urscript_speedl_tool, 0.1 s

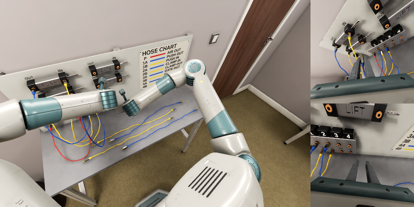R -161 717 597, -32 70 64, 90 1 44, 27. L -336 542 449, -72 58 39, 70 59 41, 14. Base. Camera 868, 5 75 65, 100 -6 0

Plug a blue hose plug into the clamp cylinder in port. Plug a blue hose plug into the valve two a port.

speedl(in_tool([-0.064, 0.184, 0.008, -0.43, -0.06, 0.31]), a=5) # right
rq_move(200) # right
speedl(in_tool([0.020, 0.001, 0.180, 0.00, 0.00, 0.00]), a=5) # left
rq_move(255) # left
set_base([0.000, 0.000, 0.00])
